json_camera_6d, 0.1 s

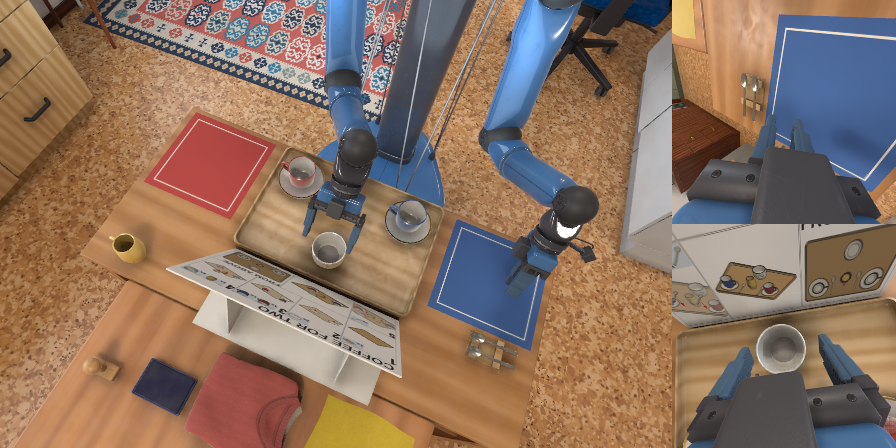R -17 32 912, -27 82 51, -92 -37 10, 94. L 391 137 892, -26 77 58, 31 -50 81, 24. Base. Camera 926, 7 -42 -91
{"right": {"position": [-0.017, 0.032, 0.912], "rotation": [-0.269, 0.441, -0.856, -0.924, -0.370, 0.100], "gripper": 0.094}, "left": {"position": [0.391, 0.137, 0.892], "rotation": [-0.913, -0.395, 0.107, 0.312, -0.504, 0.805], "gripper": 0.024}, "base": [0.000, 0.000, 0.000]}

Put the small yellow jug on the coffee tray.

{"right": {"position": [-0.047, 0.014, 0.899], "rotation": [-0.194, 0.473, -0.859, -0.955, -0.291, 0.055], "gripper": 0.091}, "left": {"position": [0.390, 0.136, 0.892], "rotation": [-0.913, -0.395, 0.107, 0.313, -0.504, 0.805], "gripper": 0.024}, "base": [0.000, 0.000, 0.000]}
